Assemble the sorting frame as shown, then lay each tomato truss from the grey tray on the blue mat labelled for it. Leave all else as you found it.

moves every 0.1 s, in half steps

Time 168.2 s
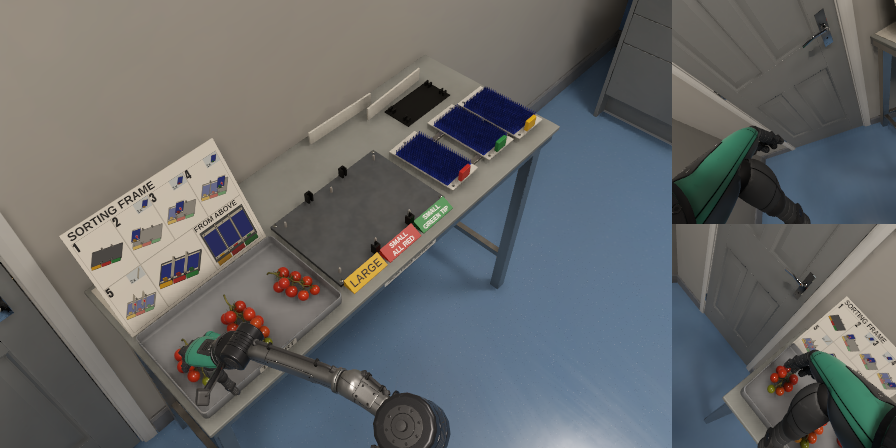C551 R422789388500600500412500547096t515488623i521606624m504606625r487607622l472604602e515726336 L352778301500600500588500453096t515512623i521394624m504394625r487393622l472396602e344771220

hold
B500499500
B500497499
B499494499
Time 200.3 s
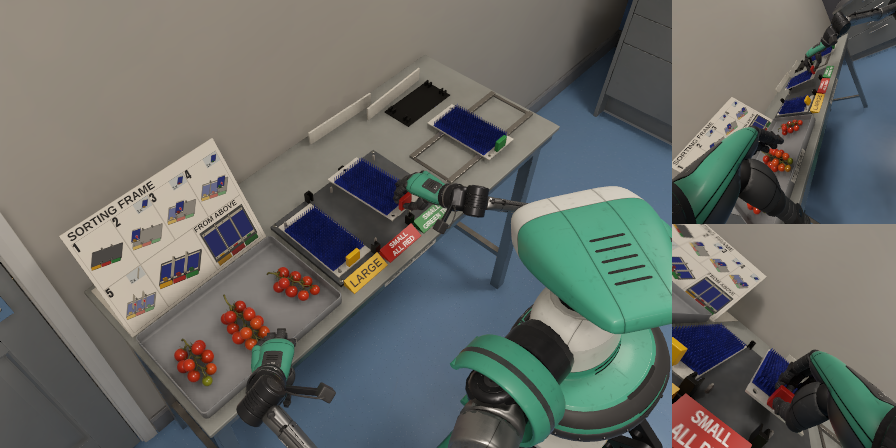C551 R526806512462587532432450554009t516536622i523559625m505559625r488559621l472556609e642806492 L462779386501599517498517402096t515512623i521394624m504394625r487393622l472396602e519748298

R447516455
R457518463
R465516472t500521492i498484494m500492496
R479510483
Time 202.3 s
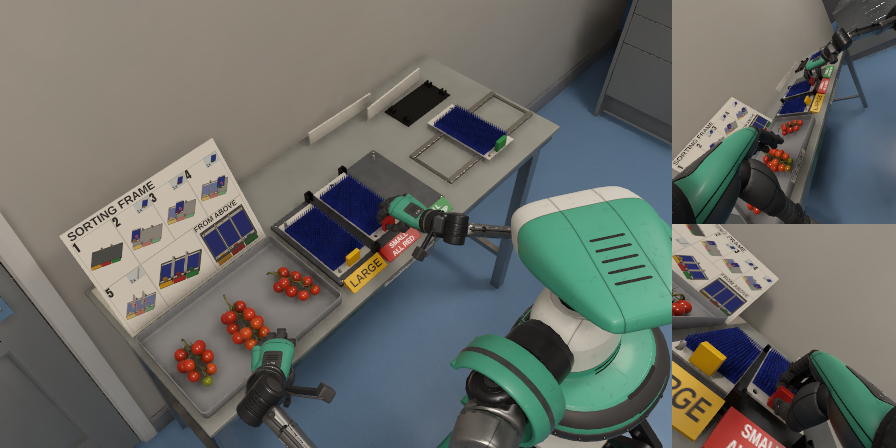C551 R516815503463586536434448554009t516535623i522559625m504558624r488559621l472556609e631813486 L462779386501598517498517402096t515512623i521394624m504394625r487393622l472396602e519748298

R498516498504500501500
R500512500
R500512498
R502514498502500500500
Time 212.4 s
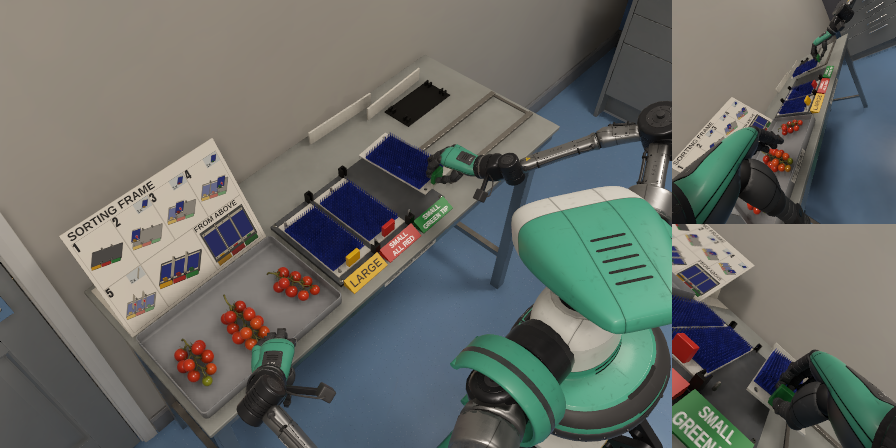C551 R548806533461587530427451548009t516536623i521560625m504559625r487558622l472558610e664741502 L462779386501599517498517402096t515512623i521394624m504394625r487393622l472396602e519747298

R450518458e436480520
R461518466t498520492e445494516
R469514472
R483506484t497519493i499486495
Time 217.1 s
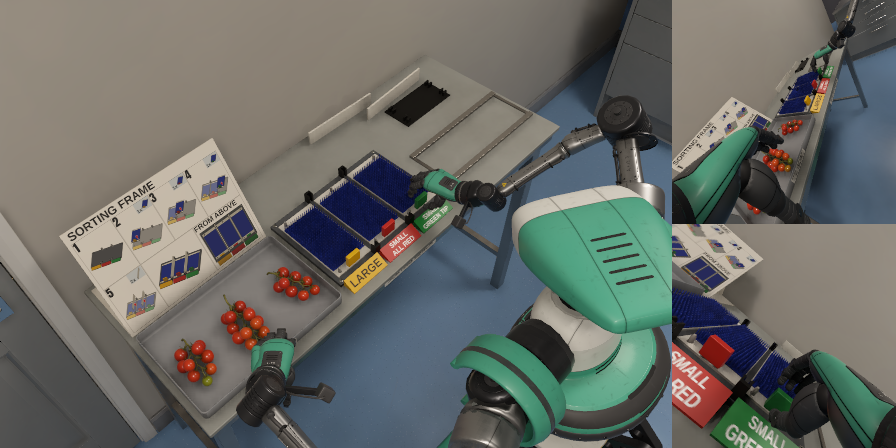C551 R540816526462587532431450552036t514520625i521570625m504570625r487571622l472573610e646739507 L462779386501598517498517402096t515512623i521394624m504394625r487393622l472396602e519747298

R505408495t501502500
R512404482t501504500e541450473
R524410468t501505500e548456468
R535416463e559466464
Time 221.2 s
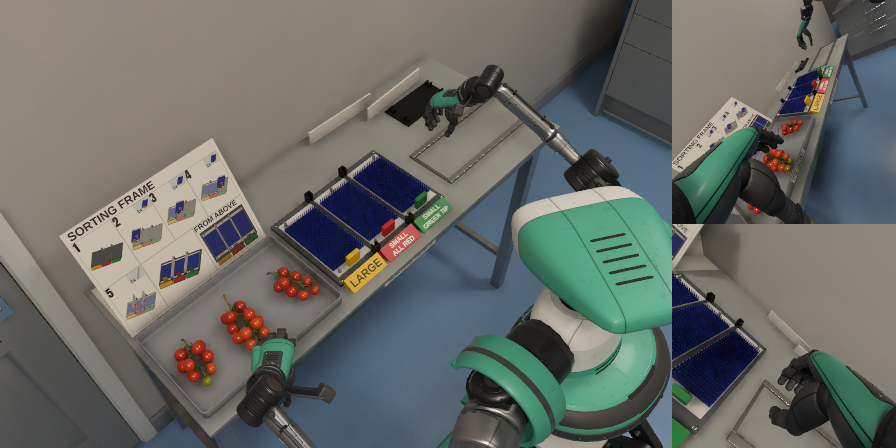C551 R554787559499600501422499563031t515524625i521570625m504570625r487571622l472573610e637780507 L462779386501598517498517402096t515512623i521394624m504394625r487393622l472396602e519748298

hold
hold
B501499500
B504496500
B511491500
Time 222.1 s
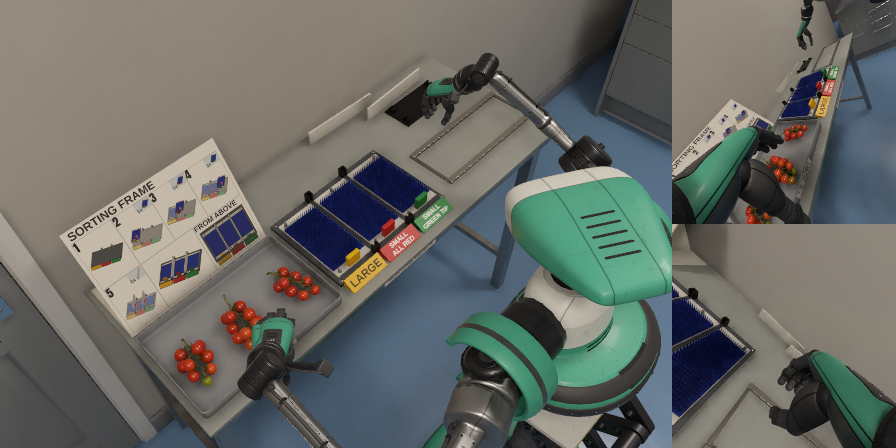C551 R553787573499600501422499563031t515524625i521570625m504570625r487571622l472573610e636780521 L461779399501598518498518402096t515512623i521394624m504394625r487393622l472396602e518748312

B536469501
B538467501
B539466501
B539467501
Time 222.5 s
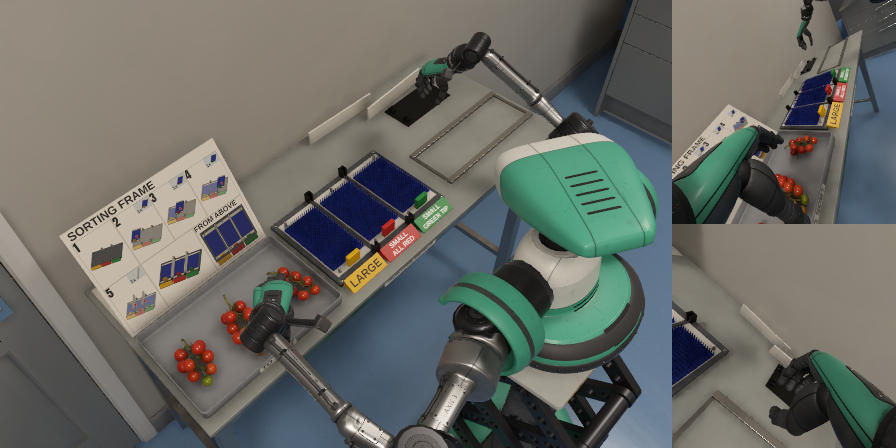C551 R551787595499600501422499563031t515524625i521570625m504570625r487571622l472573610e635780543 L460779421501598517498517402096t515512623i521394624m504394625r487393622l472396602e517748333

B538468501
B535470501
B531474501
B526478500
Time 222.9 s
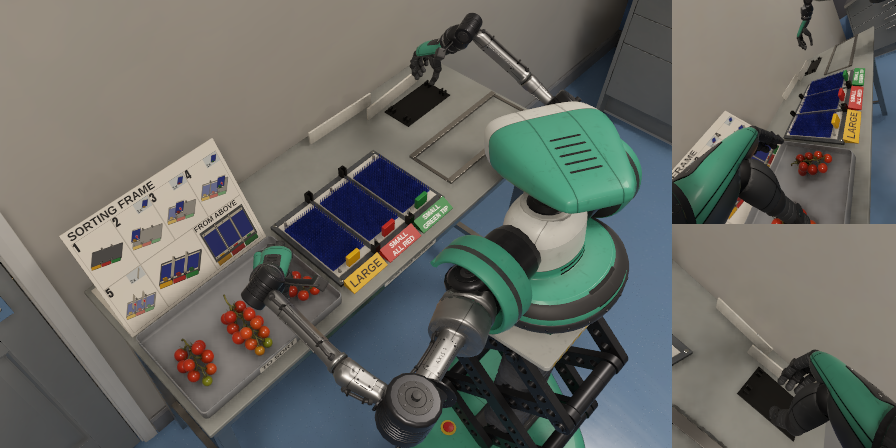C551 R549787615499600500422499562031t515524625i521570625m504570625r487571622l472573610e633780563 L459779441501599517499517401096t515512623i521394624m504394625r487393622l472396602e516748353

B520483500
B513489500
B506494500
hold
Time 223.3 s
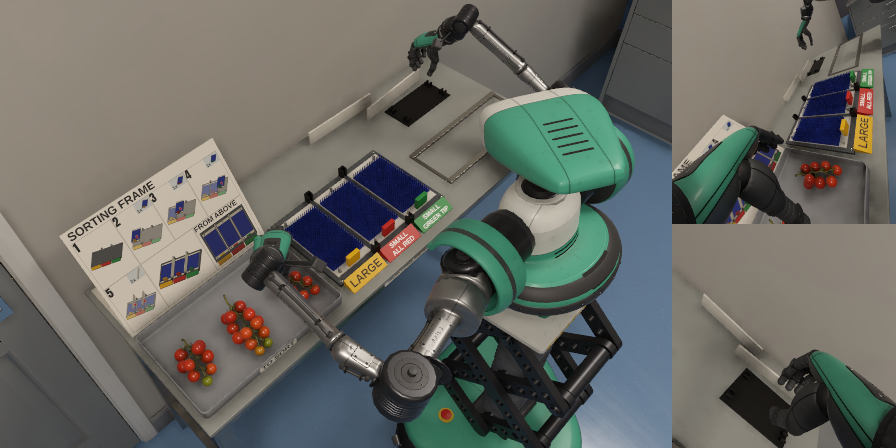C551 R549787623499600500422499562031t515524625i521570625m504570625r487571622l472573610e632780572 L458779449501599517499517401096t515512623i521394624m504394625r487393622l472396602e515748361

hold
hold
hold
hold
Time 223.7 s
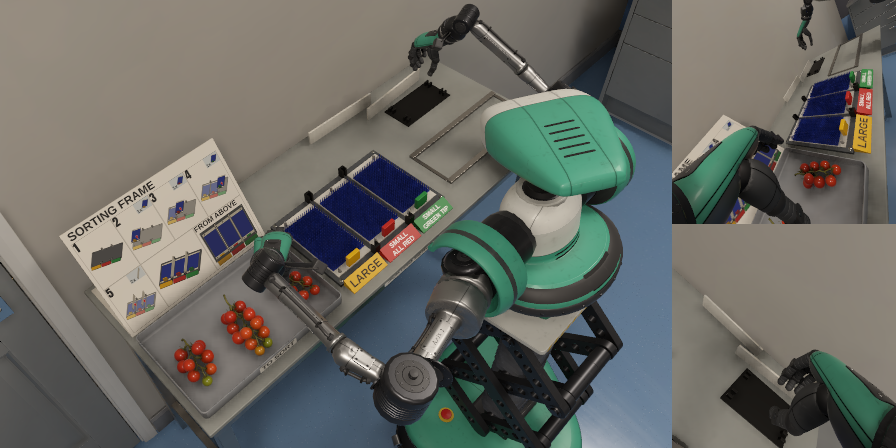C551 R549787623499600501422499562031t515524625i521570625m504570625r487571622l472573610e632780572 L458779449501598517499517402096t515512623i521394624m504394625r487393622l472396602e515748361

hold
hold
R487512511t500502500i500499500m500499500r500498500l500499500
R472530531t500503499r500497500l500497500
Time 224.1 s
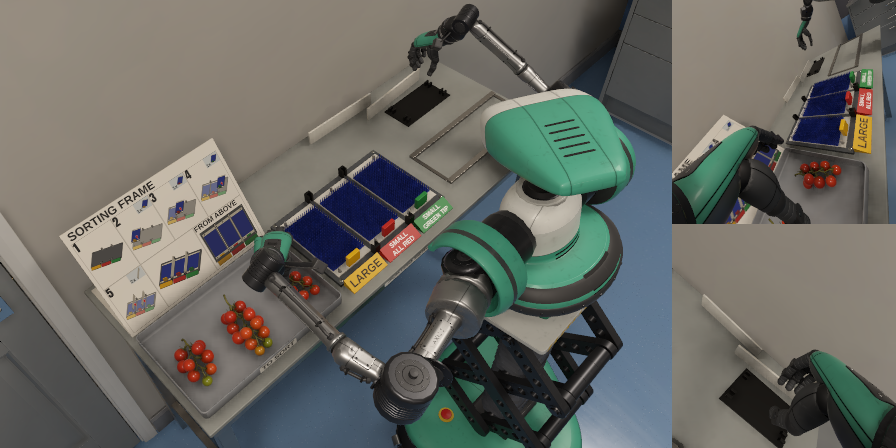C551 R548788624499600501422499562031t515524625i521570625m504570625r487570622l472572610e631780572 L459779449500598517499517402096t515512623i521394624m504394625r487393622l472396602e515748361

R456546547t500509498i500496499m500498499
R443556559t500502500i500499500m500499500
R441560562t500506499i500497500m500499500
R443556561t501510498i499495499m500497500
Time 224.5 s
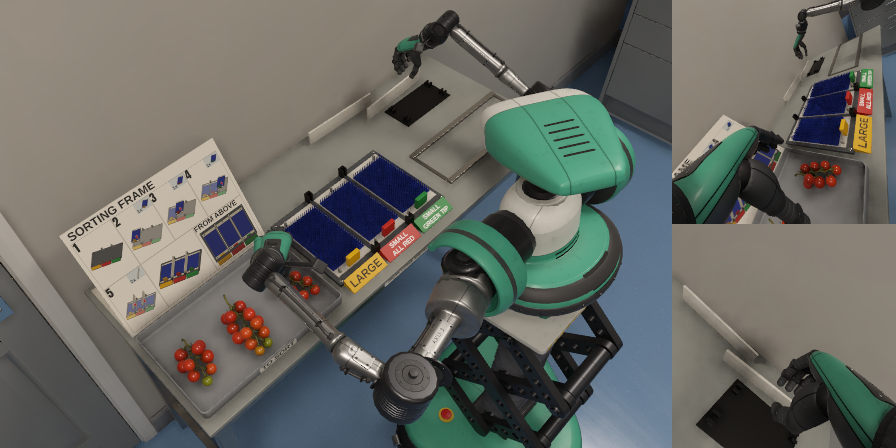C551 R538798634499600500422500562024t515529624i521568625m504568625r487568622l472570610e618779571 L458779449500598517499517402096t515512623i521394624m504394625r487393622l472396602e515748361

R456544547t500497500i500499500m500499500
R470528532
R484514517
hold
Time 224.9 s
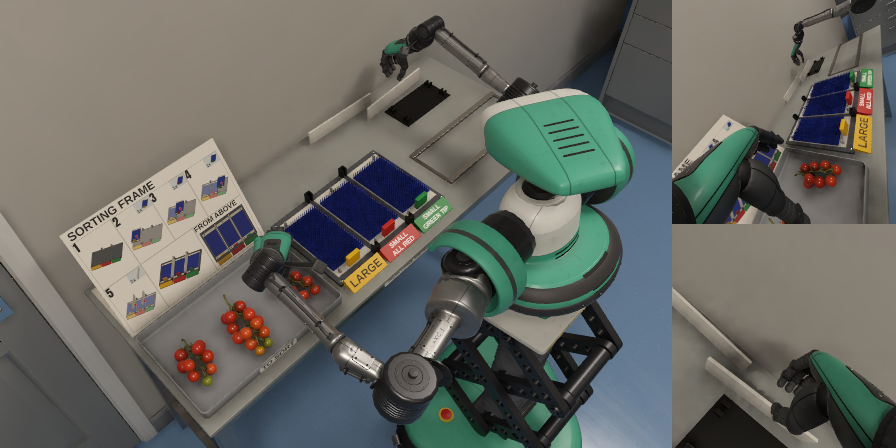C551 R529806643499600500422499562024t515528624i521566625m504567625r487568622l472570610e606774569 L458779449500598517499517402096t515512623i521394624m504394625r487393622l472396602e516748361

R500500502
R500500502502500500500
R500500500
hold
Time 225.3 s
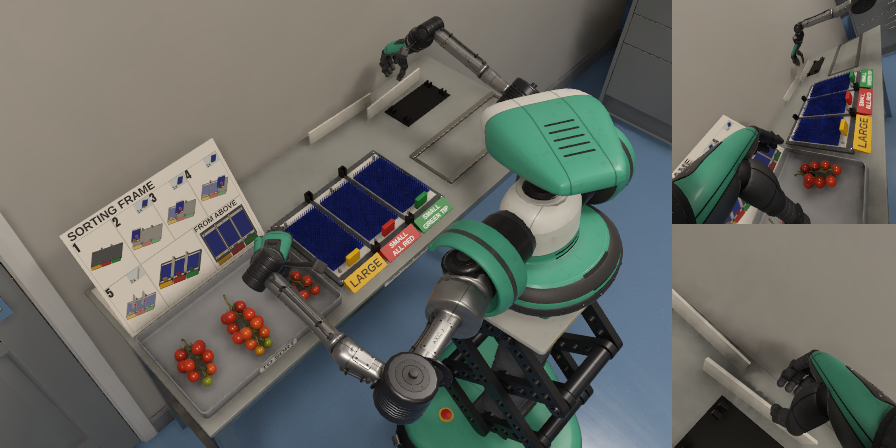C551 R529806643499600501422498562025t515527624i521566625m504567625r487568622l472570610e606774569 L458779449501598517499517402096t515512623i521394624m504394625r487393622l472396602e516748361

hold
R501518496
R502538490498502498500
R504548493
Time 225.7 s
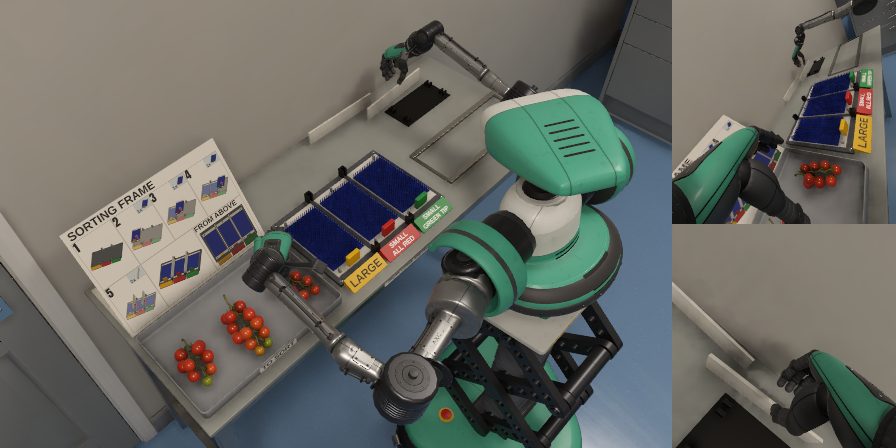C551 R530811642500600501422499563025t515527624i521566625m504567625r487568622l472570610e607777568 L458779449501598517499517402096t515512623i521394624m504394625r487393622l472396602e515748361

R503546497
R502540498
R500532500
R500518500
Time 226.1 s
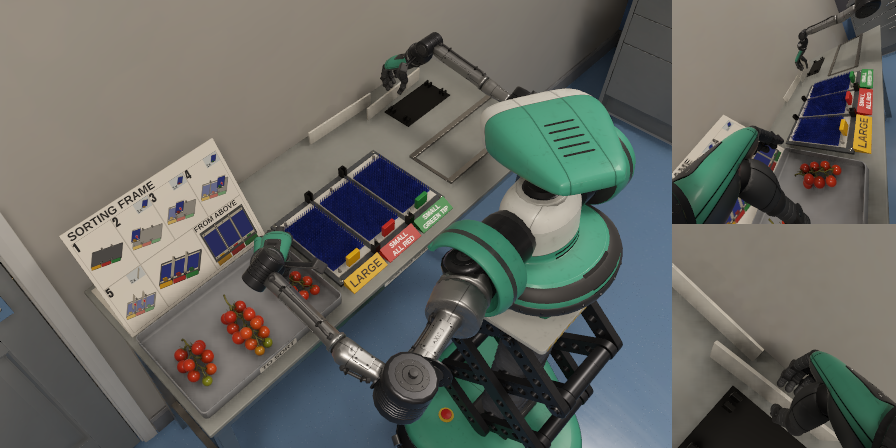C551 R530820642500600500422500563025t515527624i521566625m504567625r487568622l472570610e608780567 L458779449501598517499517402096t515512623i521394624m504394625r487393622l472396602e515748361

R500506498
hold
hold
Rt500506501i500497501m500496501r500495500
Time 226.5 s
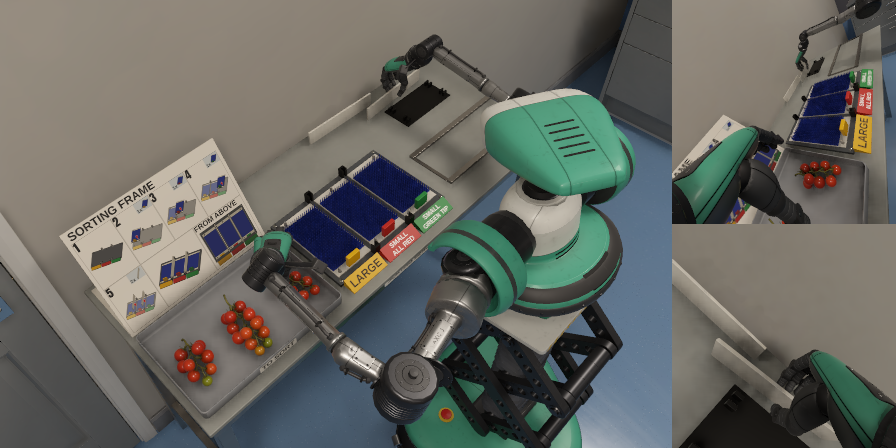C551 R530821641500600500422500563025t515527624i521566625m504567625r487568622l472570610e608781567 L458779449501598517499517402096t515512623i521394624m504394625r487393622l472396602e515748361

Ri500493498m500495499r499497501
Rt500507500i500493498m500494498r500496501
Rt501510499i500493498m500494498r500496500
Rt501511499i500493498m500495499r501495499
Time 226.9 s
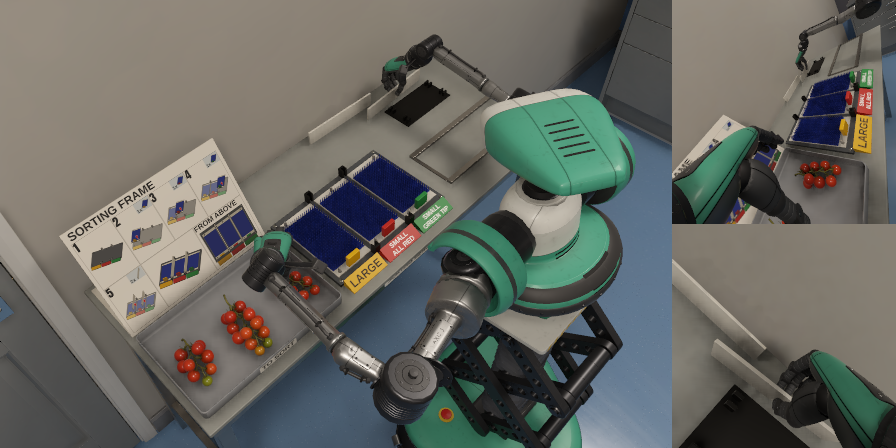C551 R530820642500600500422500563007t516537624i521558624m504559624r487562623l472570610e608781567 L458779449501598517499517402096t515512623i521394624m504394625r487393622l472396602e515748361

Rt502510498i500493497m500495499r501495499
Rt501510497i500493497m500495498
Rt501512496m500495498
Rt501514495i499493497m501494498
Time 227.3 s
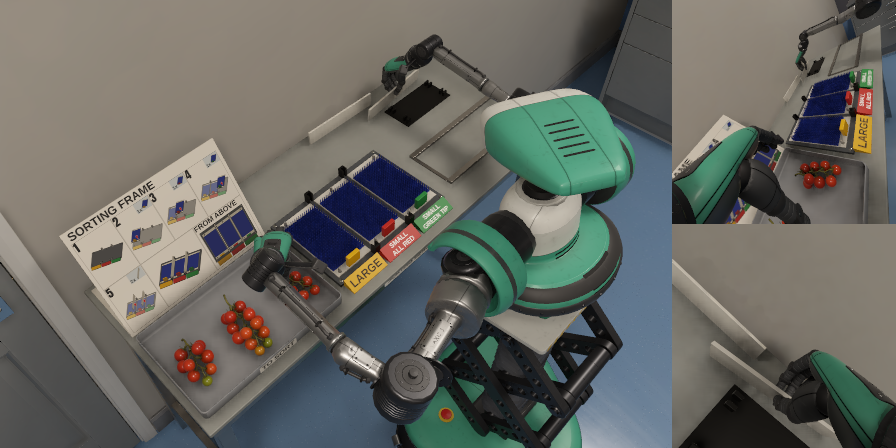C551 R530821642500600500422500563002t516540624i522556623m504556623r488558622l472570610e608781567 L458779449501598517499517402096t515512623i521394624m504394625r487393622l472396602e515748361

Rt500515495
hold
Rt500516494m501493496
R500496500
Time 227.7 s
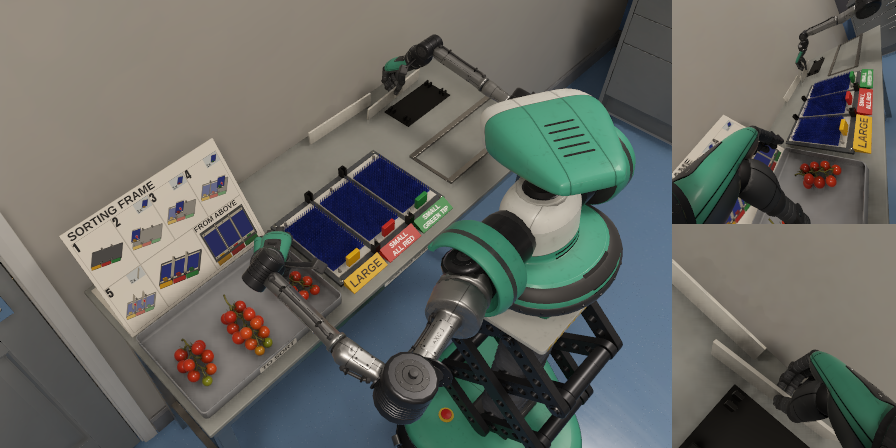C551 R530820642500600500422500563001t516540624i521557623m505556623r488558622l472570610e608781567 L458779449501598517499517402096t515512623i521394624m504394625r487393622l472396602e515748361

R500482500
R500464500
R502446502
R502440502
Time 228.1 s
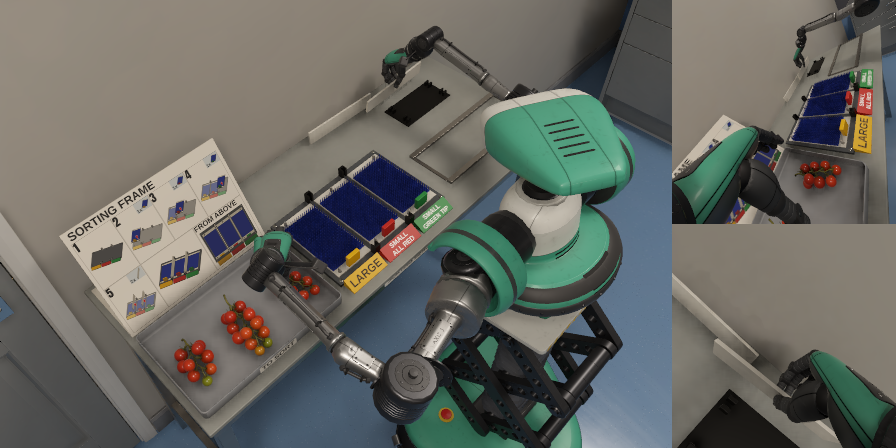C551 R530812642500600500422499563001t516540624i521557623m505556623r488558622l472570610e608778568 L458779449501598517499517402096t515512623i521394624m504394625r487393622l472396602e515748361

R500446500
R500462500498500500500
R500480500
hold
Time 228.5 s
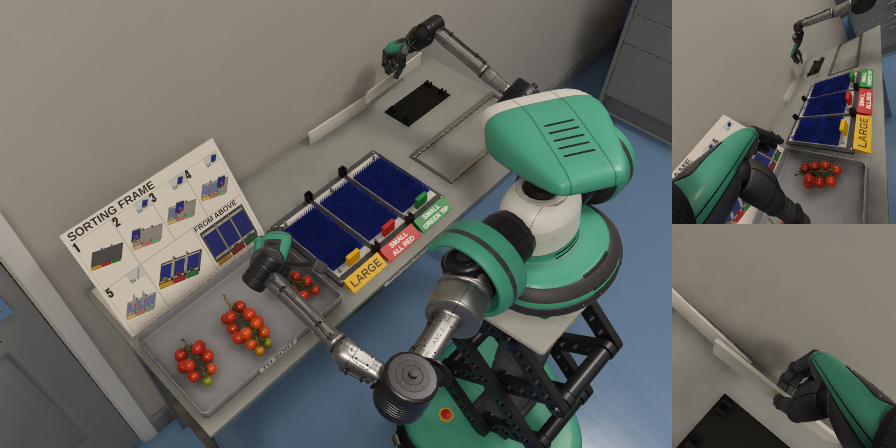C551 R530805642500600500422500563001t516540624i521557623m505556623r488558622l472570610e606774569 L458779449501598517499517402096t515512623i521394624m504394625r487393622l472396602e515748361

hold
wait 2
R492486480
R483476457500496500500
R473478428500484498500e520518501
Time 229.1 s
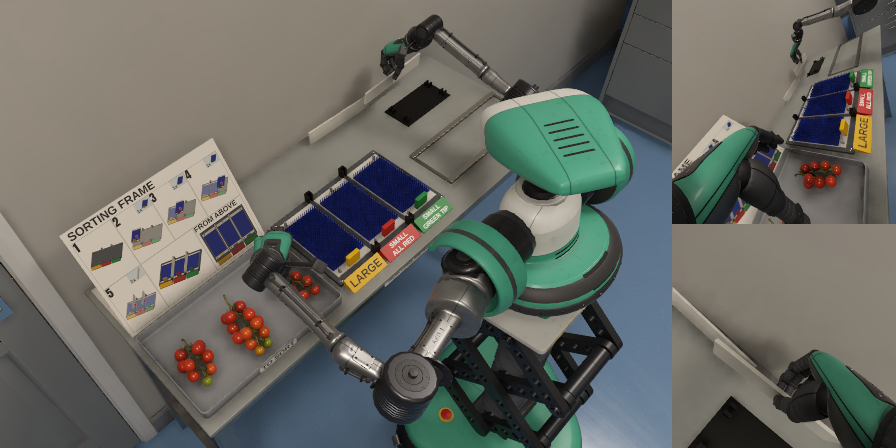C551 R528803637500600500422500562001t516540624i521557623m505556623r488558622l472570610e608776569 L458779449501598517499517402096t515512623i521394624m504394625r487393622l472396602e515748361

R466488406501472496500
R462494397499464496500
R461496395499462496500
R460498396499462496500
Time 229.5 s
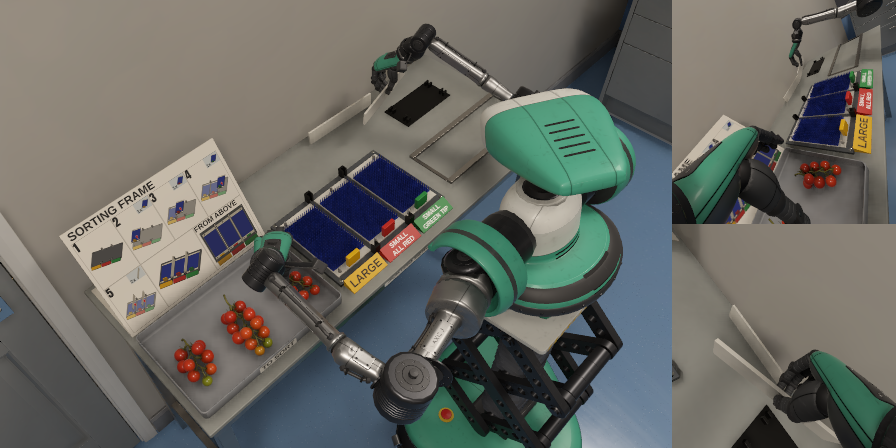C551 R521801616503600501409502541001t516540624i521557623m505556623r488558622l472570610e610781568 L458779449501598517499517402096t515512623i521394624m504394625r487393622l472396602e515747361

R460500396498462498500
R463500395497462497500
R464500395499462496500
R464500395499462496500
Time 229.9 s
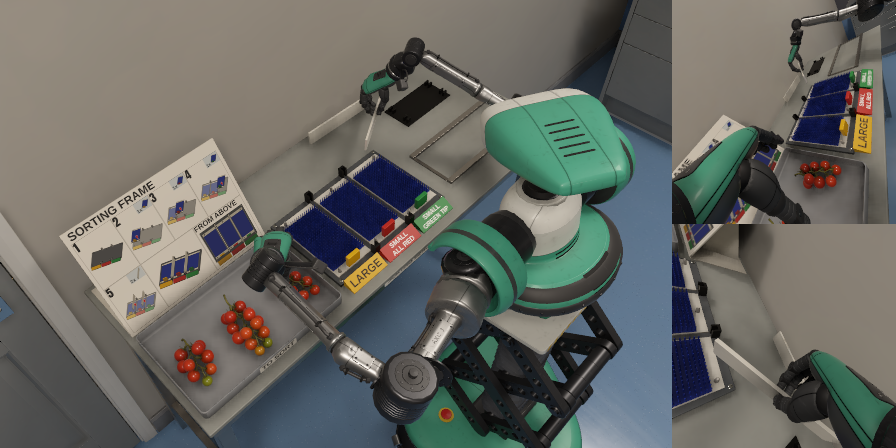C551 R514801596505600502402504518001t516540624i521557623m505556623r488558622l472570610e607785566 L458779449501598517499517402096t515512623i521394624m504394625r487393622l472396602e515747361

R465500393499462496500
R466500396499462496500
R466500398499464496500e468500487
R466498398499464496500
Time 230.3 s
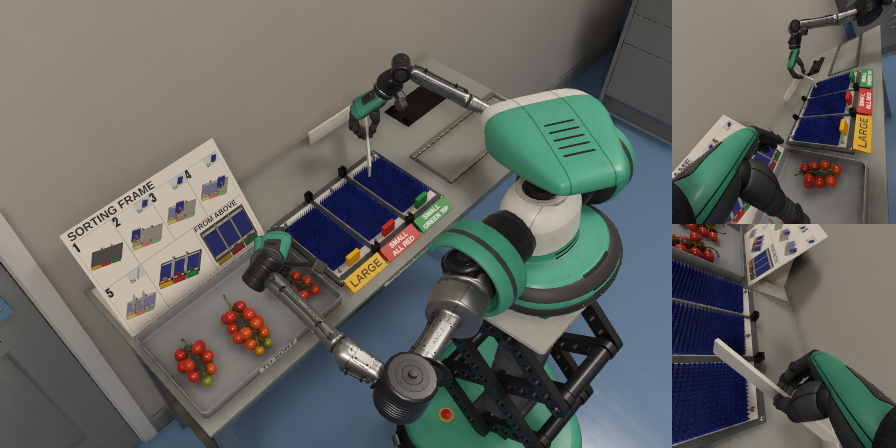C551 R506802570508600504401508486001t516540624i521557623m505556623r488558622l472570610e600786562 L458779449501598517499517402096t515512623i521394624m504394625r487393622l472396602e515748361

R466496396498462498500
R466494396498462498500
R468496398499464496500
R466498398499464496500
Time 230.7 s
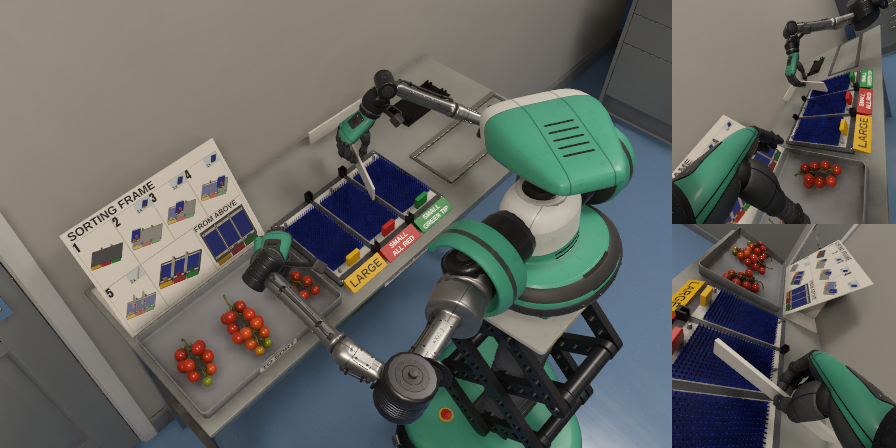C551 R499801547509599506410511459001t516540624i521557623m505556623r488558622l472570610e591785557 L458779449501598517499517402096t515512623i521394624m504394625r487393622l472396602e515748361

R466500396499464496500
R464500395498464498500
R464500399498464498500
R468508407500466498500e453476463
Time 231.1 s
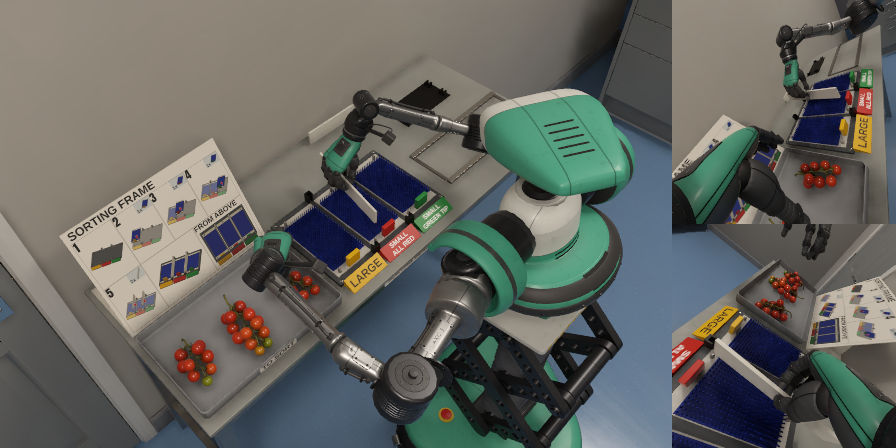C551 R491801525510599508425513435001t516540624i521557623m505556623r488558622l472570610e579782547 L458779449500598517499517402096t515512623i521394624m504394625r487393622l472396602e515748361

R473516420500472498500e468468476
R484528453500484500500e487478495
R495534485e505492507
R502524500e508502510
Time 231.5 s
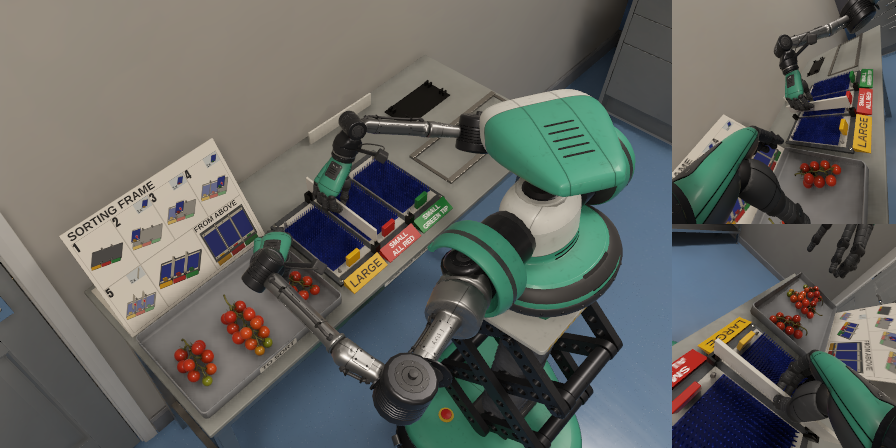C551 R488807513510599511435515426001t516540624i521557623m505556623r488558622l472570610e575778545 L458779448501598517499517402096t515512623i521394624m504394625r487393622l472396602e515748361

hold
hold
hold
hold
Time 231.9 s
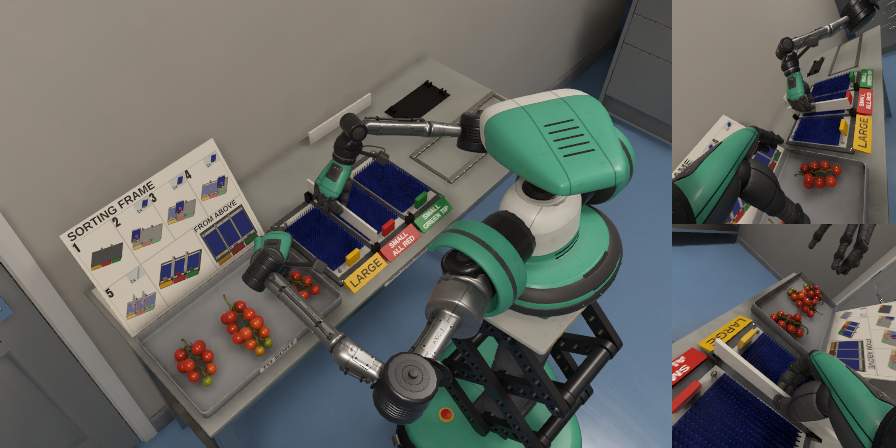C551 R488808513510599510434514426001t516540624i521557623m505556623r488558622l472570610e575778545 L458779449501598517499517402096t515512623i521394624m504394625r487393622l472396602e515748361

hold
R498506500496498499500
R496512499494498501500e500498500
R496514499496498501500e501494504
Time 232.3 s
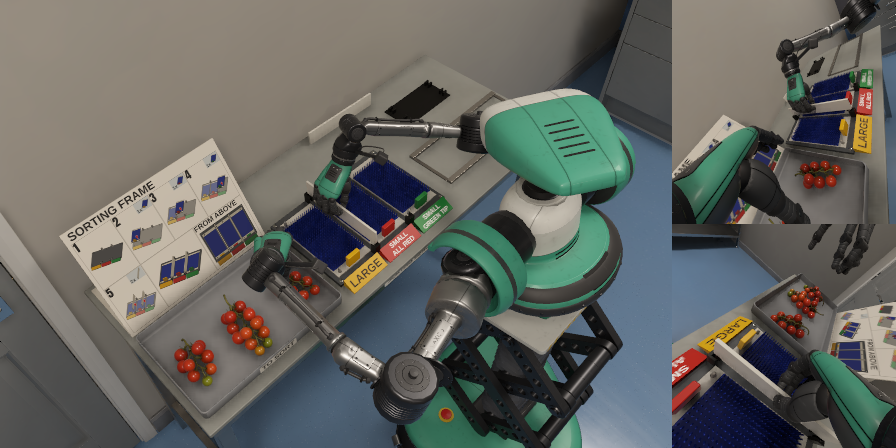C551 R487809513510599508435513425001t516540624i521557623m505556623r488558622l472570610e575778545 L458779449501598517499517402096t515512623i521394624m504394625r487393622l472396602e516747361

R498510502498500500500e501494504
R500510500e502500502
R500510500
R500514500
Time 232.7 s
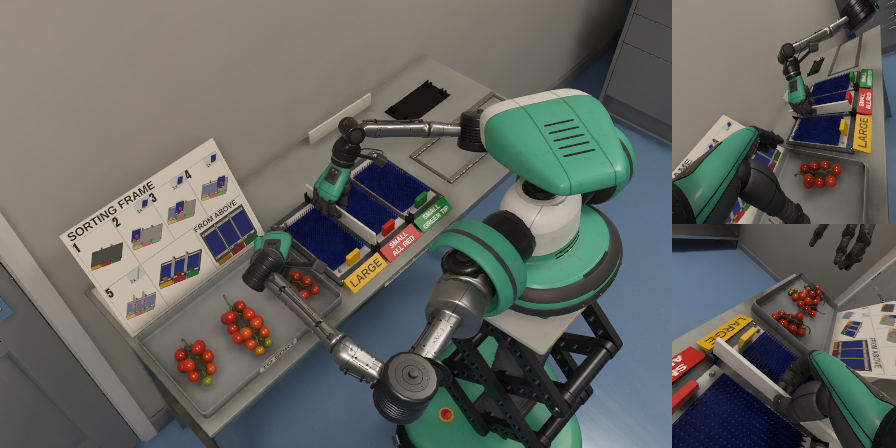C551 R487812513510599507435512425001t516540624i521557623m505556623r488558622l472570610e576778546 L458779449501598517499517402096t515512623i521394624m504394625r487393622l472396602e515748361

R502518500
R502520500
R500520500
R500520502
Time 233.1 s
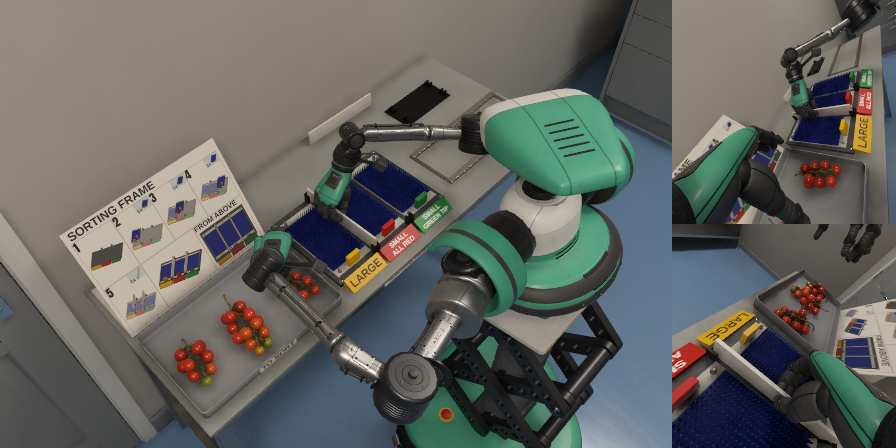C551 R487816513510599507435512425001t516540624i521557623m505555623r488558622l472570610e576780546 L458779449501598517499517402096t515512623i521394624m504394625r487393622l472396602e515748361

R500518500
R500510500
hold
hold
R500508500t500512496i500495498m499496499
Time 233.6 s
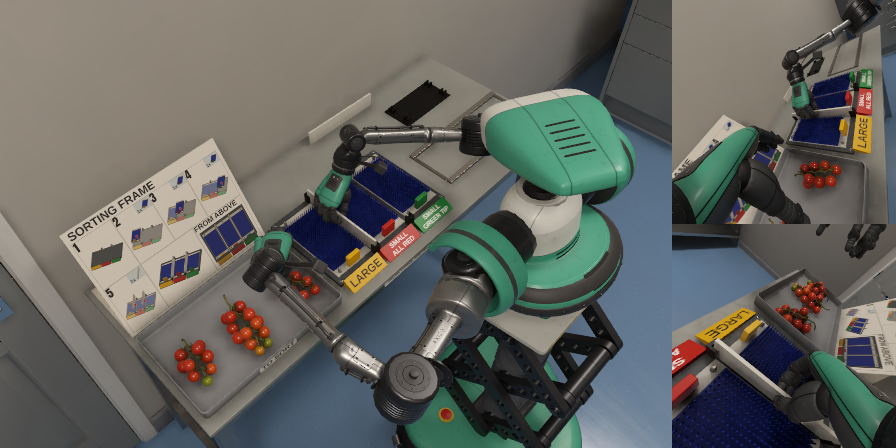C551 R487818513510599507435511425001t516540624i521556622m505555622r488558622l472570610e576781545 L459779449500598517499517402096t515512623i521394624m504394625r487393622l472396602e515747361

Rt500504499i500498500m500499500
Rt500499500i500501500m500501500r500501500l500501500
R500504500t500499500i500501500r500502500l500502500
R502482500t500499500i500502500m500502500r500503500l500503500
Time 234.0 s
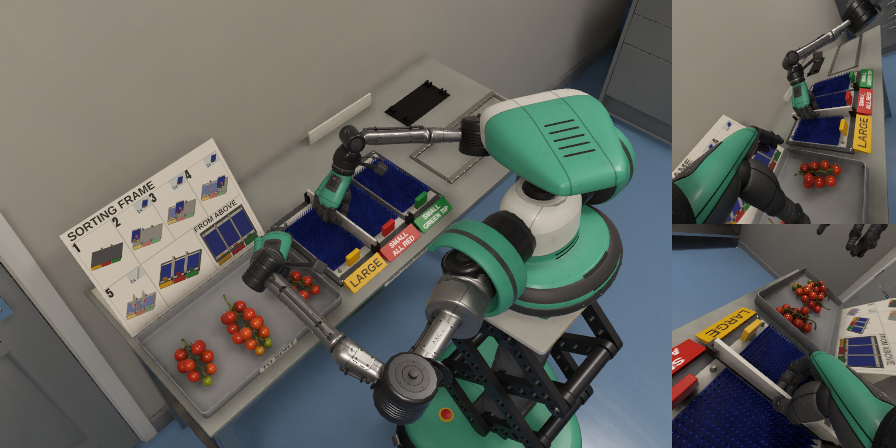C551 R487818513510599507435512425005t516538625i522558623m505556622r488559622l472571610e576781545 L458779449501598517499517402096t515512623i521394624m504394625r487393622l472396602e515748361

R502454502t500498499i500503500m500503500r500503500l500503500
R503432515500506502500t500493500i500507501m500507501r500507500l500505500
R502428529501516504500t499489500i500510502m500509502r500507500
R502454554501526506500t499491500m499507502l500501500
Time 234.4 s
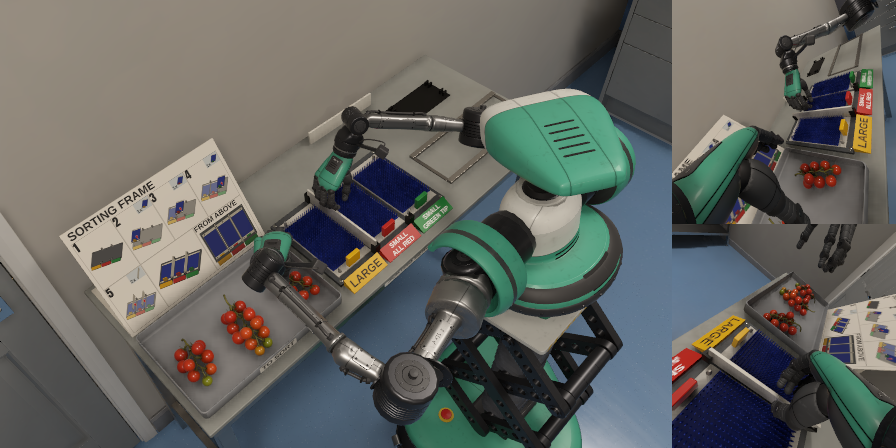C551 R487804518508599506429510430021t515530625i522566624m505564624r488567622l472576610e577776548 L458779449501598517499517402096t515512623i521394624m504394625r487393622l472396602e515748361

R502484570500532508500l500498500
R503500579500534508500i499500501m499501501l500497500e539502538
R503502579500534508500i499498501l501496500
R503502579500536510500l501496500
